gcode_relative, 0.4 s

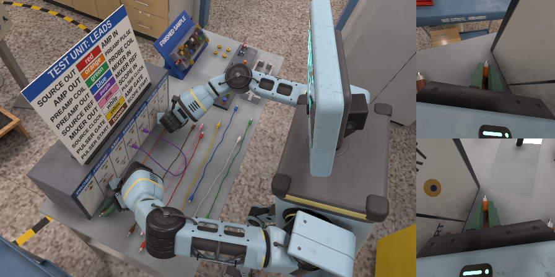R 633 -214 878, 34 -63 -70, -88 -47 0, 12. L 637 290 876, 39 60 -69, 84 -54 0, 13. Base. Camera 256 506 1895, 14 -55 -82, -92 -38 10

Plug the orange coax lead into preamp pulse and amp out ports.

T1 G91 G1 X-38.5 Y1.9 Z26.9 A0.0 B0.0 C0.0 S0.0
T2 G91 G1 X-39.1 Y-3.0 Z26.0 A0.0 B0.0 C0.0 S0.0
